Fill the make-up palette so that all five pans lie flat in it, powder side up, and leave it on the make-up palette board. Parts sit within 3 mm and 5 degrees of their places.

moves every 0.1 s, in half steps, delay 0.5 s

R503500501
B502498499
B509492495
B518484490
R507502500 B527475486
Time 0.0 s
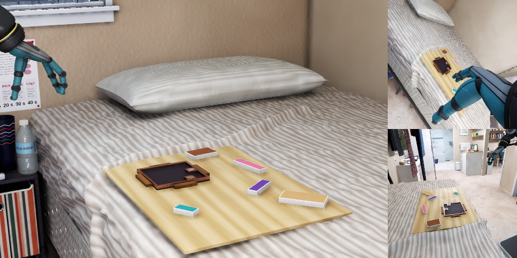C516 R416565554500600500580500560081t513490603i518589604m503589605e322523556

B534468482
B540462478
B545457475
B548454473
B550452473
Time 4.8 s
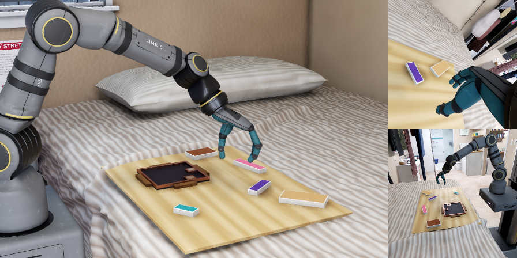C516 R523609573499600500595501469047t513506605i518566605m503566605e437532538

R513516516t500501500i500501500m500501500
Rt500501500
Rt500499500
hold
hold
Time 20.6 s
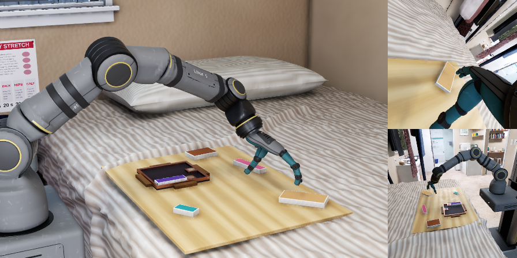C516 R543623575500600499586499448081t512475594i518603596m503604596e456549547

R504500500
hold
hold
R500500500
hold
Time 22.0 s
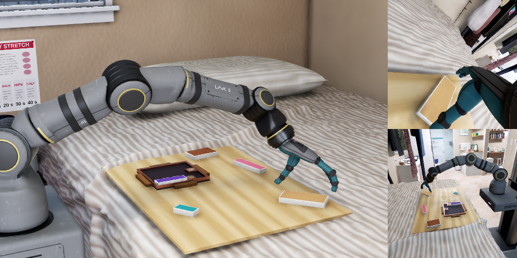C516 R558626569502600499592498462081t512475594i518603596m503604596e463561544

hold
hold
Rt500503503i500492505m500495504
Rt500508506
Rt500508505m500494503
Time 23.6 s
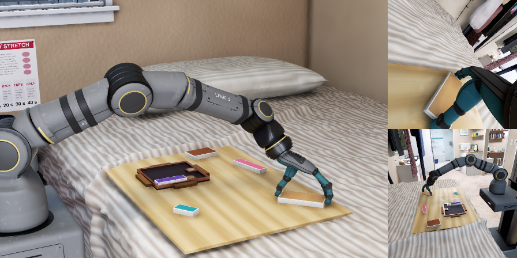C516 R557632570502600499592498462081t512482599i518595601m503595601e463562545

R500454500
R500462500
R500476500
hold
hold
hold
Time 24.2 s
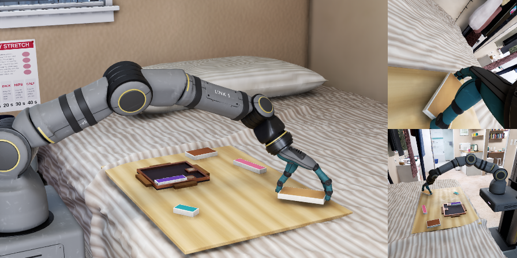C516 R557627570502600499592498462081t513481599i518593602m503594603e463560544

R495500503
R485500510500496500500
R463500528500490500500e485470491
R438502545500482500500
R416502561500474500500
R400500569501468502500
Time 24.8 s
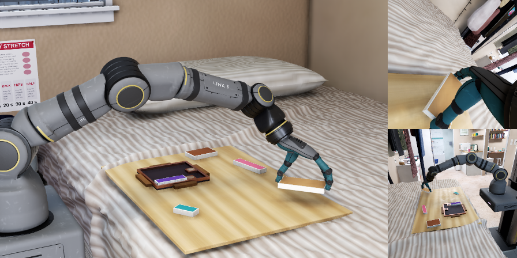C516 R557623570502600499592498462081t513481599i518593602m503594603e462559544

R388498574501464502500
R381496577501464502500
R377498579501464502500
R378498584499464503500e450458508
R381498584499464503500e455466508
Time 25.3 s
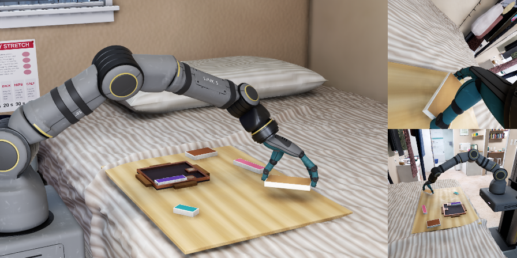C516 R548624577503600499595497470081t513481599i518593602m503594603e458552543

R380496587498464501500e457472511
R383498587501464502500
R386500585501464502500
R388500581501464502500
R392498577500466500500
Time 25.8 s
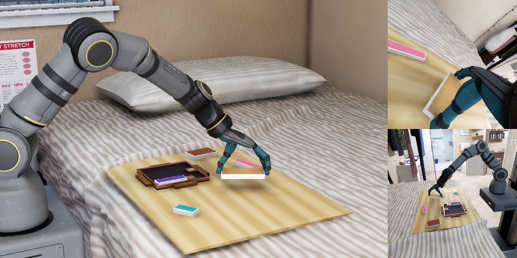C516 R519624596502600500600498500081t513481599i518593602m503594603e444537545

R405500566500470500500
R423506554500476500500
R451510534501484502500i499493502m501500499
R473512520
R491508508501496502500
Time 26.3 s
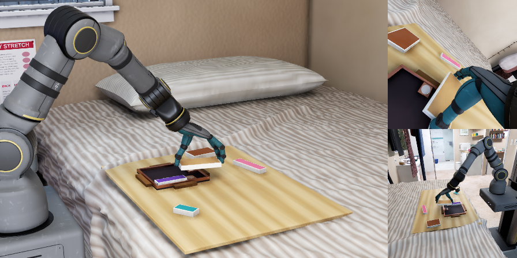C516 R494623615502600501596498527081t513481599i518593602m503594603e435533549

R498506504
hold
Rm500498501
hold
hold
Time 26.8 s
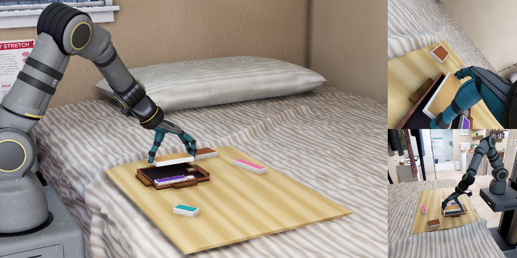C516 R480625624502600501591498541081t513481599i518594601m504595602e434532552

hold
R502500499
R502502499
R502506499
R502510499
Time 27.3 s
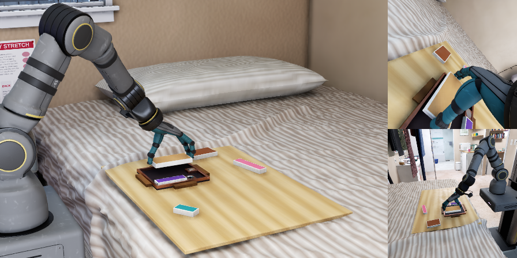C516 R480626625502600501591498541081t513481599i518594601m504595602e434533552

R502512499
R502512499
R500512500
R500512500
R501508502
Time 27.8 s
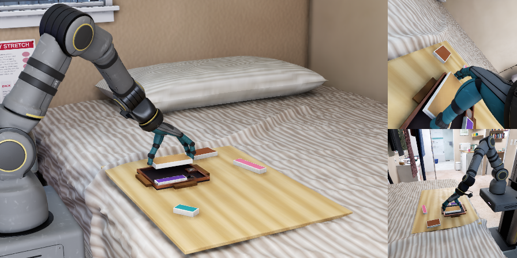C516 R480627625502600501591498541081t513481599i518594601m504594602e435533552

R504504502t502502500i500494502m499499500
R504502502t500501500i500498501m500499500
Rt500499500i500501500m500501500
Rt500499500i500502499m500502499
Rt498498499i500502498m500503498
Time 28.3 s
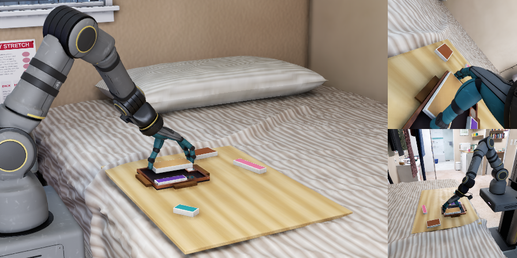C516 R480629625502600501591498541081t513481599i518594601m504594602e436534553

Rt500498499i500502498m500503498
Rt498498499i500503498m500503498
Rt501499499i500503498
Rt501500500m500502499
hold
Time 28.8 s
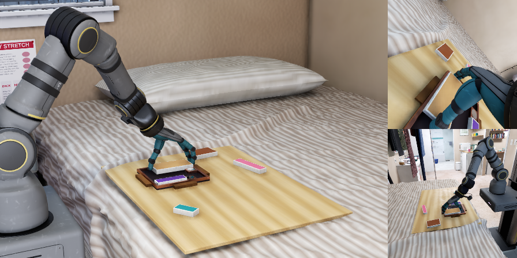C516 R480630626502600501591498542081t513480598i518595601m504596601e436535554

Ri500501500
Rt500501500
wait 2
R502492499
R503482501
R507468500
R513460499500498500500t500502501i500497502m500498502
R541464497500496500500t500508505i500491506m500492505e510500479
R571474495500492500500t500512506i500488507m500488506
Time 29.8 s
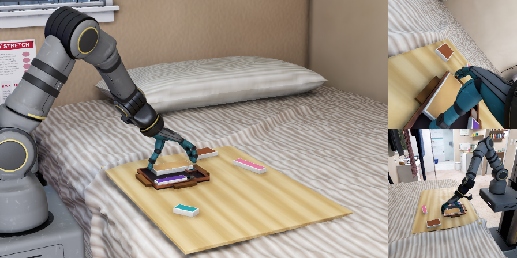C516 R480630626502600501591498541081t513479598i518599598m504600599e436534554

R607486496499488503500t500510505i500486505m500488504
R629490498499484503500t500509503i500486503m500488502
R643498496498484501500t500511502i500488501m500489501
R645502492500484500500t500510501m500487500
R640506493500484500500t500506500i500493499m500488500
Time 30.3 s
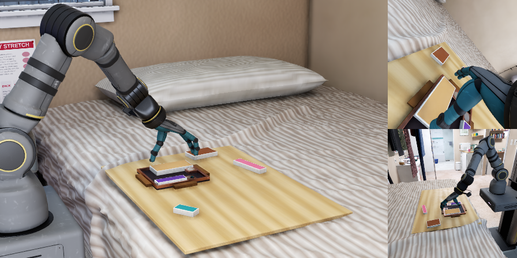C516 R484623626502600501590498543081t513483600i518595601m504596602e437534551

R630508495500484500500t500507500i500491500m500488500e572594494
R609512496500486500500t500511500i500489500m500490500e556588502
R583514496t500511500i500496500m500495500e541574509
R552512500501494497500t500510500i500496500m500496500
R527508502t500501500i500497500
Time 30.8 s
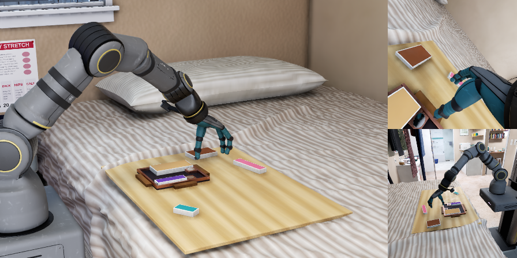C516 R510622625500600500586500552067t513498605i518576606m504579605e451544548

R509504503t500500499i500498500
R503500501500500500500i500499500
Rt500505499i500497499m500498499
Rt500502501i500500499m500501500
R500500500t500503501i500499500m500499500
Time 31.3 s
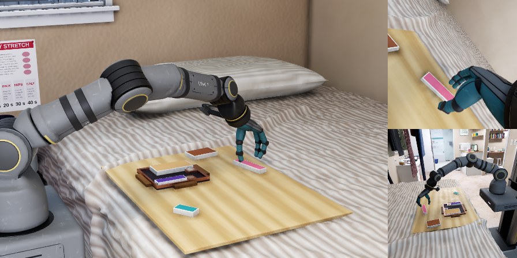C516 R533625624500600500580501560042t513511605i518566606m504565605e463563549

Ri500502500m500501500
Rt500501500
Ri500501500m500501500
hold
hold
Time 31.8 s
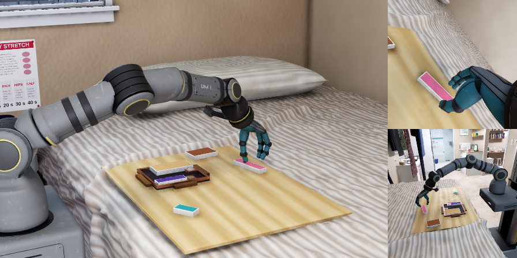C516 R534625624500600500580500560038t513513604i518563605m504564605e463563549

R499506503
R498514504
R499524506
R499528503
R501524502
R501516502
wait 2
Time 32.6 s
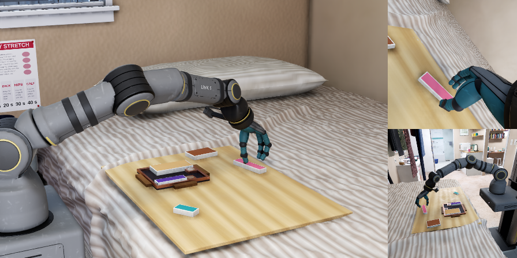C516 R534627625500600500580500560038t513514605i518565605m504565605e463564550

hold
Rt500505500i500495500m500495500
hold
Rt500506500i500495500
Rt500505500i500495500m500495500
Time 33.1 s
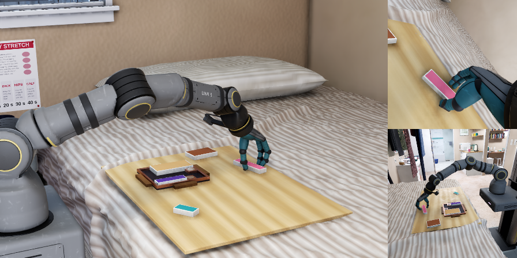C516 R534631626500600500580500560038t513514605i518565605m504565605e464566551

Rt500502499i500499500m500499500
Rt500507498i500496499m500498499
Rt500509498i500495499m500497499
hold
Rt500506499
Ri500495499
